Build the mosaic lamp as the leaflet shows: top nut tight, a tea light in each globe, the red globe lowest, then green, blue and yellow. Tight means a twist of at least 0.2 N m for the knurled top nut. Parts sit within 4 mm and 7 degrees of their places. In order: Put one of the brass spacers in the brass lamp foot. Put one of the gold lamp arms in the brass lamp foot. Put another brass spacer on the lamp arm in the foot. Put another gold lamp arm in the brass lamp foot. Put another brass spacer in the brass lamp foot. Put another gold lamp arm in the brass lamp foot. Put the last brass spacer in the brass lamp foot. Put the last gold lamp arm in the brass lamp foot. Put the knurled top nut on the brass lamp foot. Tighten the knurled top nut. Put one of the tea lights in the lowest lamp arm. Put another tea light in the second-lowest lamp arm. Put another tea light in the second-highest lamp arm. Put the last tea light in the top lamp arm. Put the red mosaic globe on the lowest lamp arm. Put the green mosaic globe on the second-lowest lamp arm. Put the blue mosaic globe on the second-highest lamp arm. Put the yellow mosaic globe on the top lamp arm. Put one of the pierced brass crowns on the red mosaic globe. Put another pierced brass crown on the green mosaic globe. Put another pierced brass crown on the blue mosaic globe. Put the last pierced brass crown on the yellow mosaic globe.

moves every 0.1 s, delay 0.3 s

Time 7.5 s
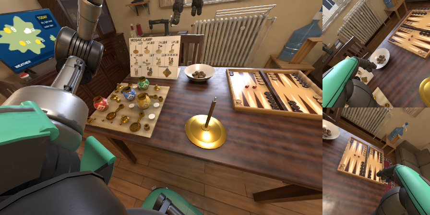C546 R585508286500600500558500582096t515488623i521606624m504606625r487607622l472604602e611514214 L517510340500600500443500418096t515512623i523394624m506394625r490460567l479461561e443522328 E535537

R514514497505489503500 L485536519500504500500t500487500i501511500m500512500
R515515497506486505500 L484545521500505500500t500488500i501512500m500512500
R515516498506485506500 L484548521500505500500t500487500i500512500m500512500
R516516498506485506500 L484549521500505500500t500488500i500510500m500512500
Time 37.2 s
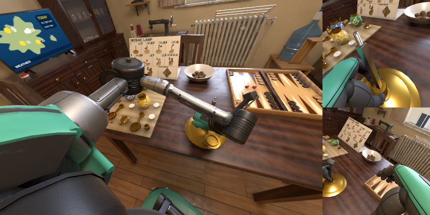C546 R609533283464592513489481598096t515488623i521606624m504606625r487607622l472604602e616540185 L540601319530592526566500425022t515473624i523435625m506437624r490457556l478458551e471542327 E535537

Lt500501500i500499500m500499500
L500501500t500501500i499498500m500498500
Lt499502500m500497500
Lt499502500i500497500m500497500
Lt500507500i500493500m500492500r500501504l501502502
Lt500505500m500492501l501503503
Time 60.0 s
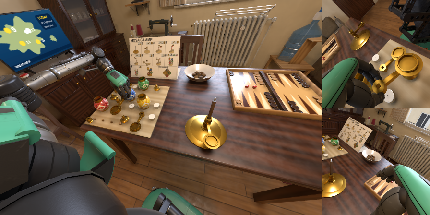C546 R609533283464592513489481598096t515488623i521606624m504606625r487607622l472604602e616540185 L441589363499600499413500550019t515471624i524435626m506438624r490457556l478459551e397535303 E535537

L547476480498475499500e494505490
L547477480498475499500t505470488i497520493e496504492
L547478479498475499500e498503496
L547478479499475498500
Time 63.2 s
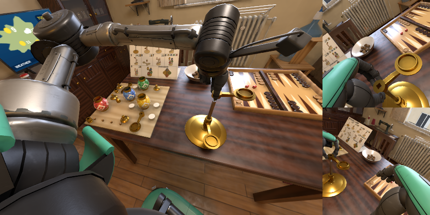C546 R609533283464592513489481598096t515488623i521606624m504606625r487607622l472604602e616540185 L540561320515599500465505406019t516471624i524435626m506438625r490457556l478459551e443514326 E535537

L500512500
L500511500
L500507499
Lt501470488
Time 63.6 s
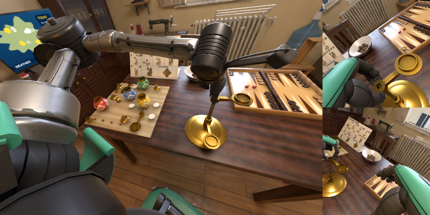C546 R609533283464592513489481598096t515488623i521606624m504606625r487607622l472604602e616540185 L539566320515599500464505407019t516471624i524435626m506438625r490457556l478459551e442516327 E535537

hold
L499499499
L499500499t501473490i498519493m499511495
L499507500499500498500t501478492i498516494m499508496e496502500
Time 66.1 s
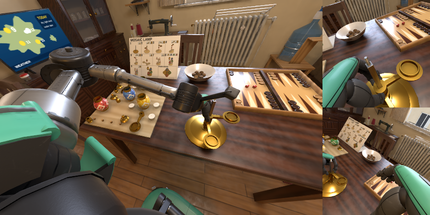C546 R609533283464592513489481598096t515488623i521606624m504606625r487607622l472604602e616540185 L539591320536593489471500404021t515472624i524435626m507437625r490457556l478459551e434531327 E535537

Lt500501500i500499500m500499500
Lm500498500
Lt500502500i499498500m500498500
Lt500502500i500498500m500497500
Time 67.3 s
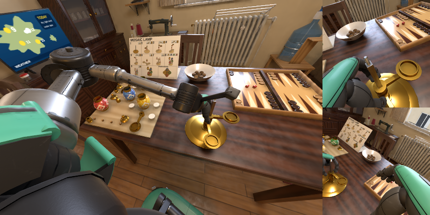C546 R609533283464592513489481598096t515488623i521606624m504606625r487607622l472604602e616540185 L539591320536593489471500404040t515481625i524425625m507425625r490459561l478461556e435531327 E535537

L479494511500496501500r500500502l501500501
L467493518501494502500r500500502l500500501
L459493524501491503500r500500502e462498484
L455494528500489504500e461498481
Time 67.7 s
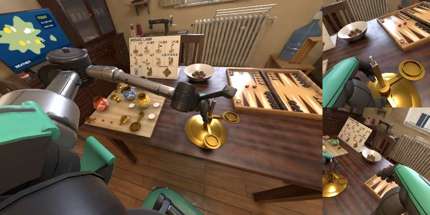C546 R609533283464592513489481598096t515488623i521606624m504606625r487607622l472604602e616540185 L537590322536593490473500404040t515481625i524426625m507425625r490459563l479461559e432531327 E535537

L454495529500488504500r500500501e461503478
L453496530500488504500e464506476
L452496531501488504500e467504475
L453498531500488504500
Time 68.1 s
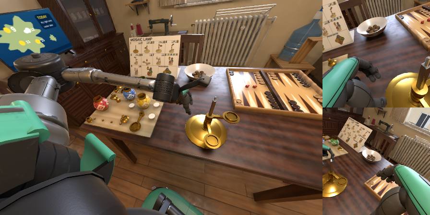C546 R609533283464592513489481598096t515488623i521606624m504606625r487607622l472604602e616540185 L519587332533594495486500401040t515481625i524426625m507425625r490459565l478461560e417530320 E535537

L454497531500487504500
L454498531500487505500
L453497531500487505500
L453498532499487504500
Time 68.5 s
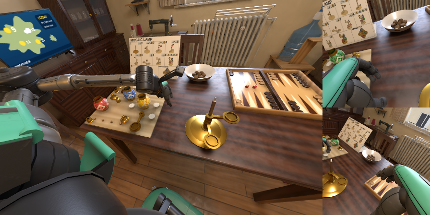C546 R609533283464592513489481598096t515488623i521606624m504606625r487607622l472604602e616540185 L499586346529596501504500400040t515481625i524426625m507425625r490459566l479461560e403533310 E535537

L454500532499487504500
L455501531499487504500
L455500531499487504500
L455499532499487504500
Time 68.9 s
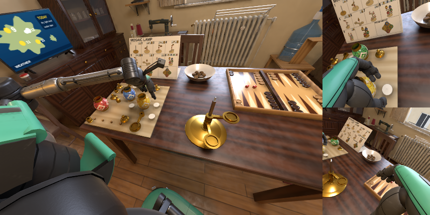C546 R609533283464592513489481598096t515488623i521606624m504606625r487607622l472604602e616540185 L479586360522597505523499403040t515481625i524426625m507425625r490459566l479461560e395536301 E535537

L454500532499487504500
L454500532499487504500
L455501532499487504500
L455502532498487504500
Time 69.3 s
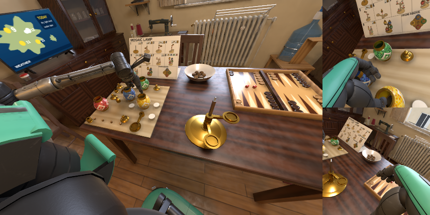C546 R609533283464592513489481598096t515488623i521606624m504606625r487607622l472604602e616540185 L460586373516599506541499409040t515481625i524426625m507425625r490459566l479461560e392536297 E535537

L454503532498487504500
L454504532498487504500
L455505532498487504500
L455507533498487504500
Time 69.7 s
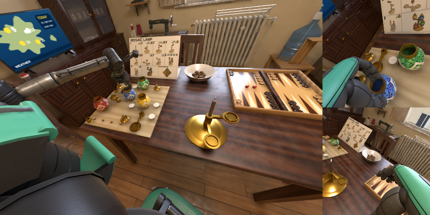C546 R609533283464592513489481598096t515488623i521606624m504606625r487607622l472604602e616540185 L440587387509599505558499418040t515481625i524426625m507425625r490459566l479461560e393535298 E535537

L456509533498487503500
L459512530498488503500e519497521
L464515526499489503500e521496522
L475515519500492502500
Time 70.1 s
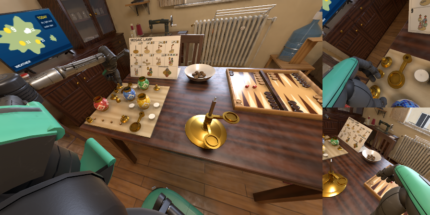C546 R609533283464592513489481598096t515488623i521606624m504606625r487607622l472604602e616540185 L420590401504600502572499431040t515481625i524426625m507425625r490459566l479461560e397535304 E535537

L486514511500496502500
L495509505
hold
hold
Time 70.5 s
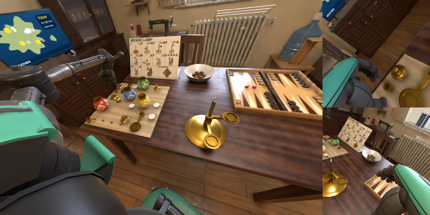C546 R609533283464592513489481598096t515488623i521606624m504606625r487607622l472604602e616540185 L407597411501600500581499442040t515481625i524426625m507425625r490459566l479461560e407534313 E535537

hold
L500500500500499500500
L500502501
L497511502
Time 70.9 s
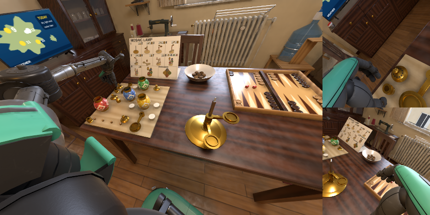C546 R609533283464592513489481598096t515488623i521606624m504606625r487607622l472604602e616540185 L406598411500600500581500442040t515481625i524426625m507425625r490459566l479461560e408534314 E535537

L494520503
L494523502
L497522501
L499520500
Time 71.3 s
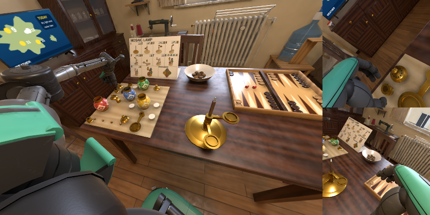C546 R609533283464592513489481598096t515488623i521606624m504606625r487607622l472604602e616540185 L405601412500600500582500442040t515481625i524426625m507425625r490459566l479461560e408535315 E535537

L500517500
L500510500
hold
hold
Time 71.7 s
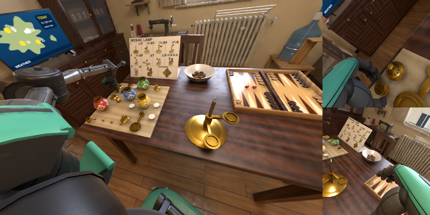C546 R609533283464592513489481598096t515488623i521606624m504606625r487607622l472604602e616540185 L404610412500600500582500442040t515481625i524426625m507425625r490459566l479461560e411537316 E535537

L500499500
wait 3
L501500501
hold
L500499500
hold
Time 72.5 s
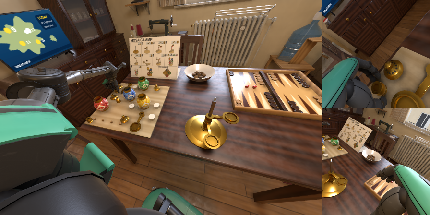C546 R609533283464592513489481598096t515488623i521606624m504606625r487607622l472604602e616540185 L404612412500600500582500442040t515481625i524426625m507425625r490459566l479461560e412538317 E535537

hold
Lt500494500i500505500m500505500
hold
L500500500t500494500i500505500m500505500
Lt500495500i500505500m500505500
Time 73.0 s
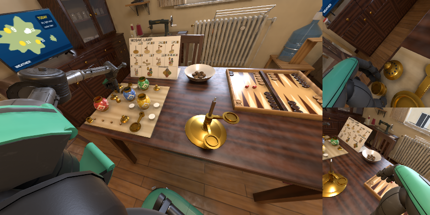C546 R609533283464592513489481598096t515488623i521606624m504606625r487607622l472604602e616540185 L404612413500600500582500442040t515481625i524426625m507426625r490459566l479461560e412538317 E535537

Lt500495500i500505500m500505500
Lt500495500i500505500m500505500
Lt500499500i500505500m500501500
Lt501495499i499502500m499502499
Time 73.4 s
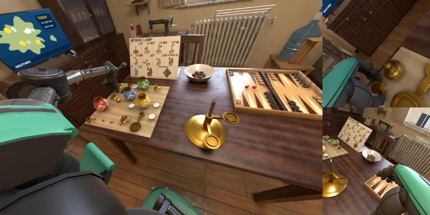C546 R609533283464592513489481598096t515488623i521606624m504606625r487607622l472604602e616540185 L404612413500600500582500442025t515473625i524434625m507433625r490459566l479461560e412538317 E535537

Lt501490497i499503499m499504498r500500498l500500498
Lt501487496i499504498m500505498r500500497l501500497
L500499500t501491497i499504498m500504498
L500498499r500500497l501499497
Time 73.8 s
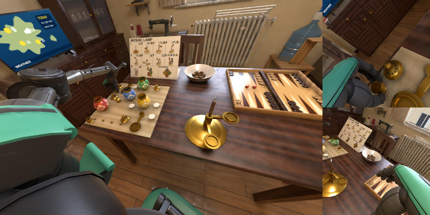C546 R609533283464592513489481598096t515488623i521606624m504606625r487607622l472604602e616540185 L404612413500600500582500442022t515472625i524436626m506435625r490459566l479461560e412538317 E535537

L500495499r500500497
L499492500t500491498m500504499l500500498
L499487500r499500497l500500498
L500483500i499505499l500500498
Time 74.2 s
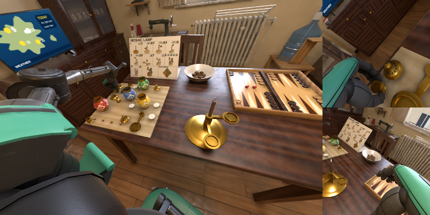C546 R609533283464592513489481598096t515488623i521606624m504606625r487607622l472604602e616540185 L404612412500600500582500442021t515471624i524435625m506435625r491459562l479460556e412538317 E535537

L500481500r500499497l500499498
L500483500t501490498l500499498
L499488499
Lm500505498r500499499l500499499
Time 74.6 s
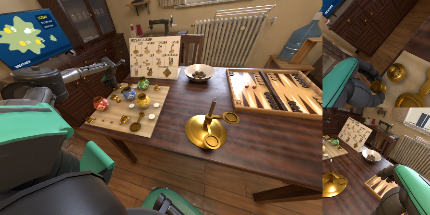C546 R609533283464592513489481598096t515488623i521606624m504606625r487607622l472604602e616540185 L404606413500600500582500442021t515471624i524435625m506435625r490460558l479460553e410537316 E535537

Li499506498l500499499
L501500500t501490497r499499499
Lt501489497r499499499
hold
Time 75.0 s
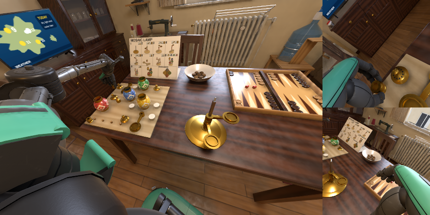C546 R609533283464592513489481598096t515488623i521606624m504606625r487607622l472604602e616540185 L404602413500600500582500442021t515471624i523435625m506435625r490458557l478459551e409536315 E535537

L501498499500501500500
L506492496500503500500t500488497
L514484491500505500500
L525479483500509500500
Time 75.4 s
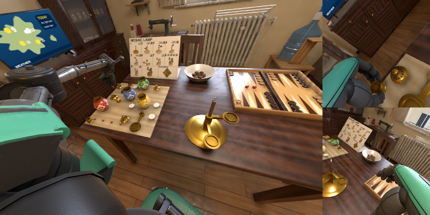C546 R609533283464592513489481598096t515488623i521606624m504606625r487607622l472604602e616540185 L404602413500600500582500442021t515471624i523435625m506435625r490457556l478458551e409536315 E535537

L534478476500512500500
L539478473500515499500
L541479472500516499500
L543479471499516500500
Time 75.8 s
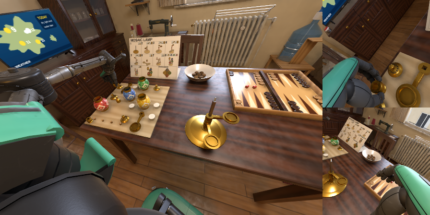C546 R609533283464592513489481598096t515488623i521606624m504606625r487607622l472604602e616540185 L412595407500600500575500434021t514471624i523435625m506435625r490457556l478458551e404535311 E535537

L543480471499516500500
L543481472499516500500
L544483472499516499500
L544483471499517499500
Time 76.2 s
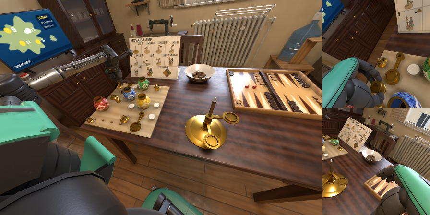C546 R609533283464592513489481598096t515488623i521606624m504606625r487607622l472604602e616540185 L430586395500600501559501419021t514471624i523435625m506435625r490457556l478458551e397535304 E535537

L545484470499517500500
L545484470499517500500
L545485470499516499500
L545485470499516499500
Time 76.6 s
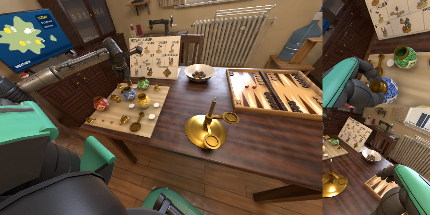C546 R609533283464592513489481598096t515488623i521606624m504606625r487607622l472604602e616540185 L448579383500600501538501407021t514471624i523435625m506435625r490457556l478458551e395534301 E535537

L544484470499517500500
L544484470500517500500t502488497m500506498
L544485470500517500500
L544486470499516500500
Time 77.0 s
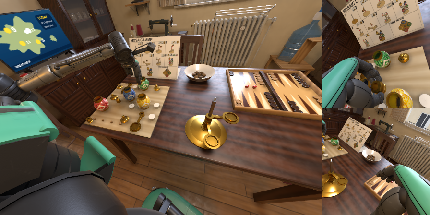C546 R609533283464592513489481598096t515488623i521606624m504606625r487607622l472604602e616540185 L467572370500600501515500401021t514471624i523435625m506435625r490457556l478458551e396534302 E535537

Re500500499 L544486471499516500500e516489516
L544486472499517499500e517486517
L543485472500517499500e519486517
L544488470499517500500e523487516
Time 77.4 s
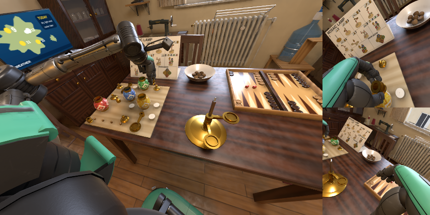C546 R609533283464592513489481598096t515488623i521606624m504606625r487607622l472604602e616540185 L485566357500600500491500400021t514471624i523435625m506435625r490457556l478458551e400532307 E535537

L545487470500516500500e526484517
L545487470500516499500
L545488470500517499500
L544489470500517500500
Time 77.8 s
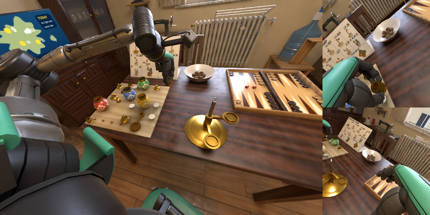C546 R609533283464592513489481598096t515488623i521606624m504606625r487607622l472604602e616540185 L504561345500600500466500406020t514471624i523435625m506435625r490457556l478458551e409526315 E535537

L544490469499517500500e535486513
L544491470499516499500e534484510
L542494472500515499500
L534499477500513499500
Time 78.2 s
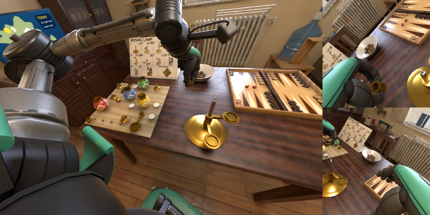C546 R609533283464592513489481598096t515488623i521606624m504606625r487607622l472604602e616540185 L525555330500600500442500419020t514471624i523435625m506435625r490457556l478458551e426518323 E535537

L524506483500510499500
L512509491
L504510497
L500509500
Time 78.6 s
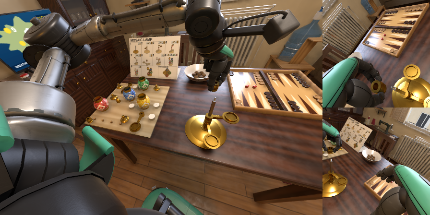C546 R609533283464592513489481598096t515488623i521606624m504606625r487607622l472604602e616540185 L540555320500600500427500431020t514471624i523435625m506435625r490457556l478458551e439515326 E535537

L499507501
L499504500
hold
hold
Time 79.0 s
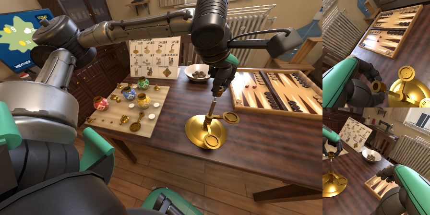C546 R609533283464592513489481598096t515488623i521606624m504606625r487607622l472604602e616540185 L541558320500600500427500432020t514471624i523435625m506435625r490457556l478458551e440516326 E535537

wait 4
L499499500
hold
hold
hold
L500502499
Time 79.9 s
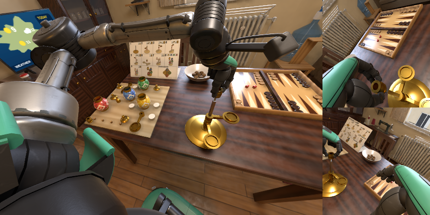C546 R609533283464592513489481598096t515488623i521606624m504606625r487607622l472604602e616540185 L541559320501600500427500432020t514471624i523435625m506435625r490457556l478458551e439516326 E535537

L500505499
L500508499
L500510500
L500512500
L500512499
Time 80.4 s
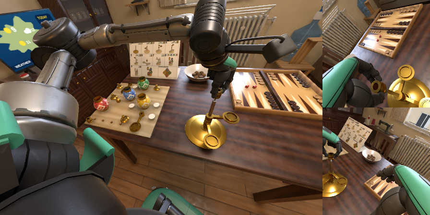C546 R609533283464592513489481598096t515488623i521606624m504606625r487607622l472604602e616540185 L541560320501600500427500432020t514471624i523435625m506435625r490457556l478458551e439517326 E535537

L500513499
L499515499499500500500e498504501
L499517500496501496500e491506499
L498517501492500493500e483514499
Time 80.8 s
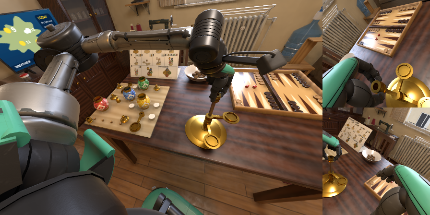C546 R609533283464592513489481598096t515488623i521606624m504606625r487607622l472604602e616540185 L541565319501600500427501432020t514471624i523435625m506435625r490457556l478458551e440519327 E535537

L497515502489500490500e477517497
L497517502487500488500e476518495
L498515502488500488500
L498517501490500490500
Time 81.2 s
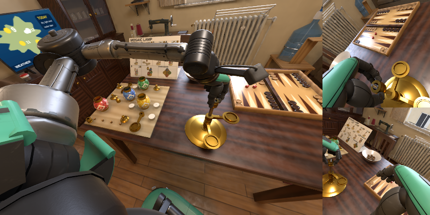C546 R609533283464592514489481598096t515488623i521606624m504606625r487607622l472604602e616540185 L541572319505600494427500432020t514471624i523435625m506435625r490457556l478458551e436522327 E535537

L499518500493500494500
L500518500497500497500
L500516500499500499500t503489497i500507498m500505499
L500512499
